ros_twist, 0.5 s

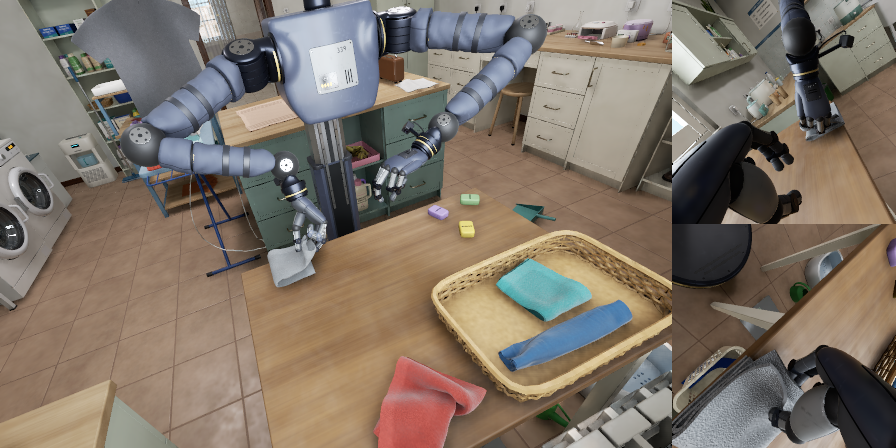R 360 -239 46, 45 -52 -72, 8 83 -55, 14, tips 15 32 124, 24 61 125, 6 61 125, -10 41 62, -21 39 57. L 379 2 133, 7 -42 -91, -16 89 -42, 30, tips 15 -25 124, 24 -69 125, 7 -69 125, -10 -40 66, -21 -39 59. Base. Camera 1017 -300 584, -78 19 -59, 34 93 -15

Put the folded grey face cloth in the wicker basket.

right_twist: {linear: {x: -0.008, y: 0.075, z: 0.032}, angular: {x: 0.14, y: 0.03, z: -0.13}}
right_gripper: {position: 0.029}
right_thumb: {thumb_x: 0.000, thumb_y: -0.020, thumb_z: 0.000}
right_index: {index_x: 0.000, index_y: 0.016, index_z: 0.000}
right_middle: {middle_x: 0.000, middle_y: 0.017, middle_z: 0.000}
right_ring: {ring_x: 0.000, ring_y: -0.001, ring_z: 0.007}
right_little: {little_x: 0.000, little_y: 0.000, little_z: 0.000}
left_twist: {linear: {x: 0.000, y: 0.000, z: 0.000}, angular: {x: 0.00, y: 0.00, z: 0.00}}
left_gripper: {position: 0.030}
left_thumb: {thumb_x: 0.000, thumb_y: 0.000, thumb_z: 0.000}
left_index: {index_x: 0.000, index_y: 0.000, index_z: 0.000}
left_middle: {middle_x: 0.000, middle_y: 0.000, middle_z: 0.000}
left_ring: {ring_x: 0.000, ring_y: 0.000, ring_z: 0.000}
left_little: {little_x: 0.000, little_y: 0.000, little_z: 0.000}
cmd_vel: {linear: {x: 0.000, y: 0.000}, angular: {z: 0.000}}
